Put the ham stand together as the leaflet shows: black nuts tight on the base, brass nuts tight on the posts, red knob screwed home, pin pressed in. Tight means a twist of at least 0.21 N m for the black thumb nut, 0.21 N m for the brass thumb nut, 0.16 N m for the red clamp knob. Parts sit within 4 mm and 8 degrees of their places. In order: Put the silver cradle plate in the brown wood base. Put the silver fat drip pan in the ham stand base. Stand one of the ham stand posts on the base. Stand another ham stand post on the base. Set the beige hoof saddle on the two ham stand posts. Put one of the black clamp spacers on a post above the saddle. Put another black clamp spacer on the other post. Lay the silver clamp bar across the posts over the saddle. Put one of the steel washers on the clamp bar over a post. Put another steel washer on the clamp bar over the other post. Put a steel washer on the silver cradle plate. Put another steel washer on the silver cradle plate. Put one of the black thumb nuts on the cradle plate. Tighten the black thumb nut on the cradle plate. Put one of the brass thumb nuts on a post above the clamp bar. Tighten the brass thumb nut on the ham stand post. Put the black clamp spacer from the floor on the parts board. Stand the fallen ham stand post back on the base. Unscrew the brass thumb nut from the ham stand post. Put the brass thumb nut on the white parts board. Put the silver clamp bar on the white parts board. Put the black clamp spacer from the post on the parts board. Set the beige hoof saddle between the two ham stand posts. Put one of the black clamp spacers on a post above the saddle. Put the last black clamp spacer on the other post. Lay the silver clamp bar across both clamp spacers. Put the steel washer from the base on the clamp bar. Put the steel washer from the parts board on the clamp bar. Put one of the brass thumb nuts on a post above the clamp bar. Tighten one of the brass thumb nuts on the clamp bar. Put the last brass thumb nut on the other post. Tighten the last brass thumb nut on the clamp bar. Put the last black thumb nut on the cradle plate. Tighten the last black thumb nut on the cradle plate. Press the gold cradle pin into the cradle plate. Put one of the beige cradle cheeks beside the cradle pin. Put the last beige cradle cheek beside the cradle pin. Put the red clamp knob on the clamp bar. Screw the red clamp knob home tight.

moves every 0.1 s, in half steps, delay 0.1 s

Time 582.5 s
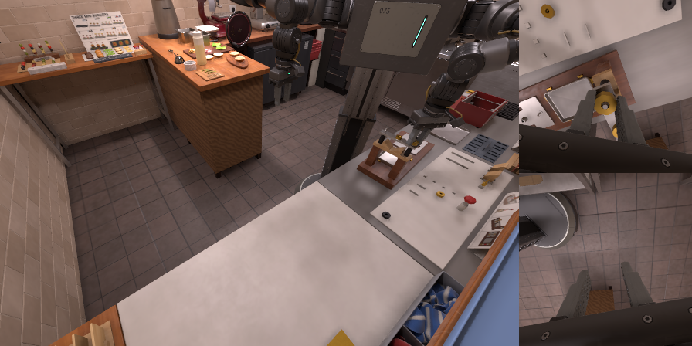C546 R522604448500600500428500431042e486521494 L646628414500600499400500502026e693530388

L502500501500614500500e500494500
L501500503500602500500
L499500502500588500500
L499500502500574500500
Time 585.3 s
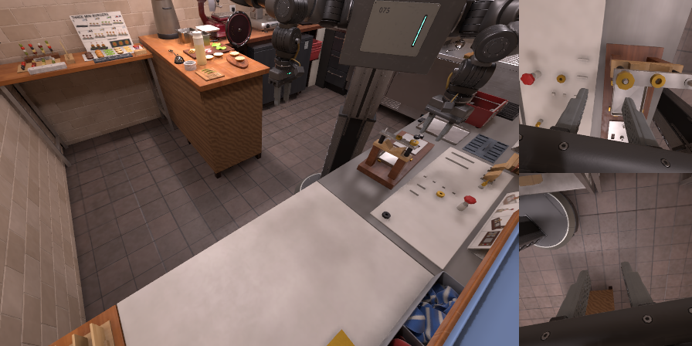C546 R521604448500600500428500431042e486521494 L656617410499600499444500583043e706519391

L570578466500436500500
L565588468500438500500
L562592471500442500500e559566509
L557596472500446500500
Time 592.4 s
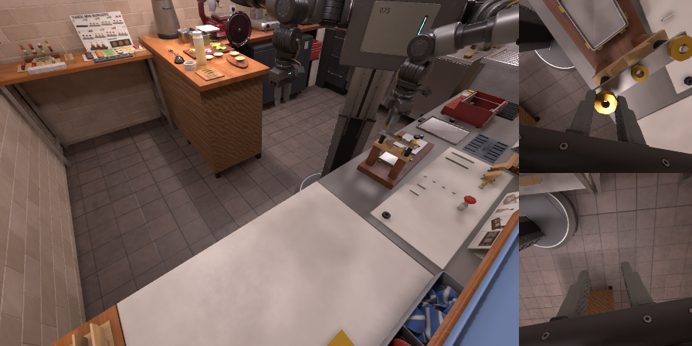C546 R522604448500600500428500431042e486521494 L629624435501600499486499401026e662525395

L500510500
L500510500
L500510500
L502510501
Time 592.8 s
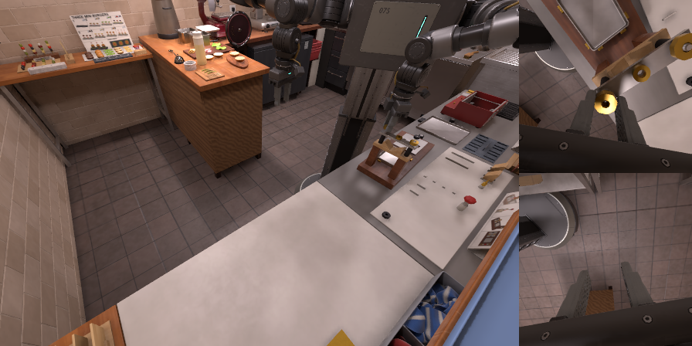C546 R521604448500600500428500431042e486521494 L628625435502600500486500401026e662526395

L502510501
L502508501
hold
L500500500
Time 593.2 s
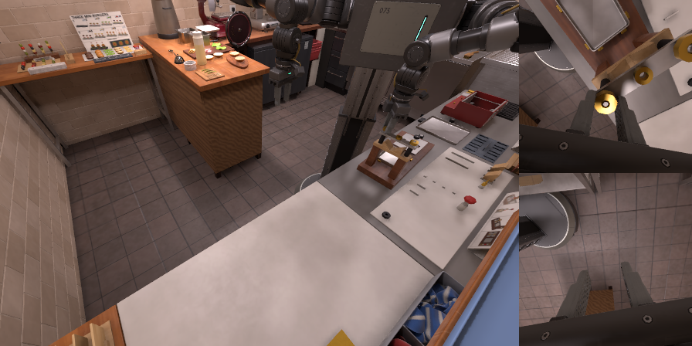C546 R521604448500600500428500431042e486521494 L628627435502600500485500401026e661528395

hold
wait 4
L500500500500546500500
L500500500500594500500
L500500500500622500500
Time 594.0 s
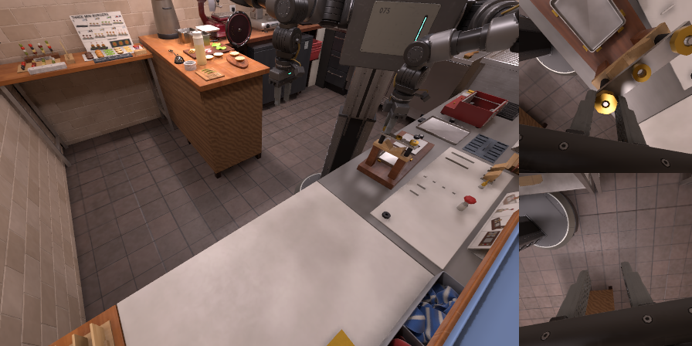C546 R521604448500600500428500431042e486521494 L628627435502600499468500405026e661528395

L500500500500624500500e497496501
L501500503500624500500
L501500503499626502500
L502500501500626500500e499496502
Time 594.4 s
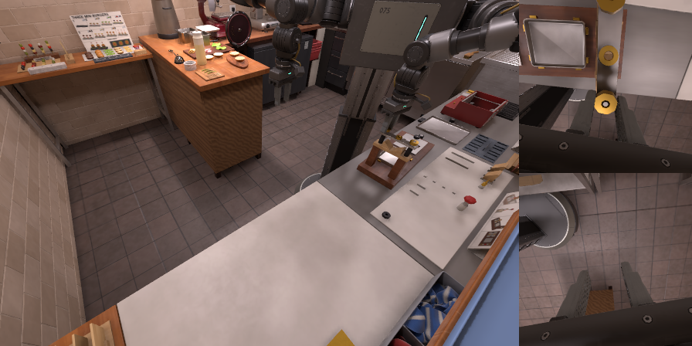C546 R521604448500600500428500431042e486521494 L629627435501600498408500460026e661528395

L500500500500626500500
L500500500500626500500
L500500500500626500500
L500500500500624500500e505498498
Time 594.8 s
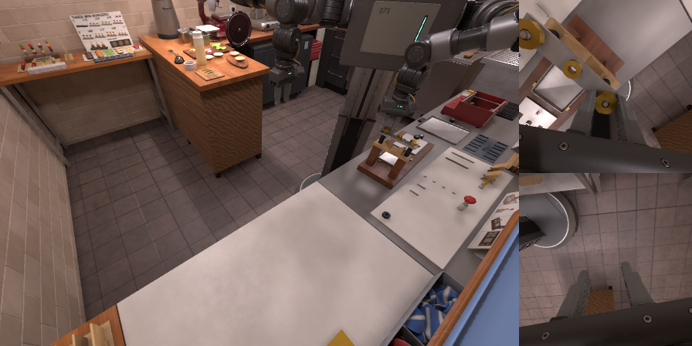C546 R521604448500600500428500431042e486521494 L629627435499600498409500542026e661528395

L500500500500624500500
L500500500500624500500
L500500500500626500500
L500500500500626500500e505498498
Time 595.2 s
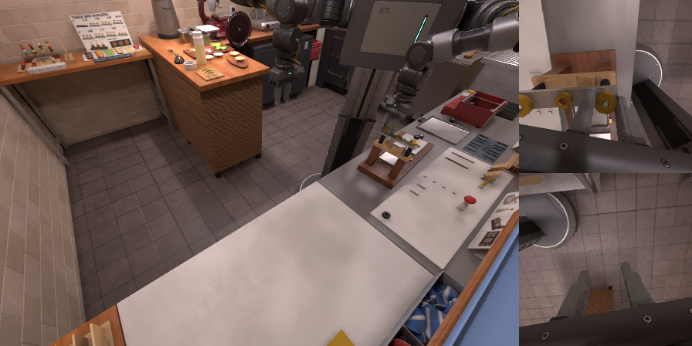C546 R521604448500600500428500431042e486521494 L629627435498600499470500595026e662528394

L500500500500626500500
L500500500500626500500
L500500500500624500500
L500500500500624500500e499496502
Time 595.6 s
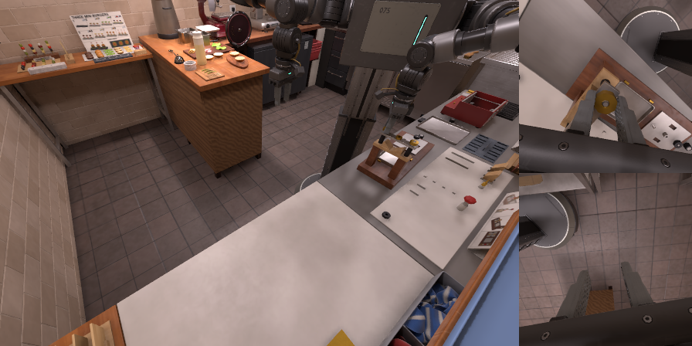C546 R521604448500600500428500431042e486521494 L629627435498600501551500586026e663528394

L500500500500626500500
L500500500500626500500
L500500500500624500500
L500500500500624500500e495496502
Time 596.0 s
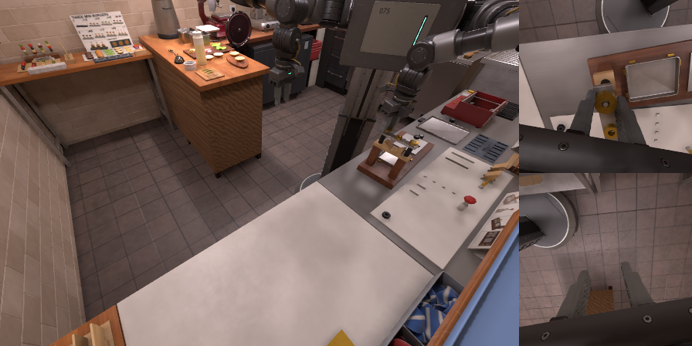C546 R521604448500600500428500431042e486521494 L629627435499600502598500519026e663528394

L500500500500618500500
L500500500500580500500
hold
hold
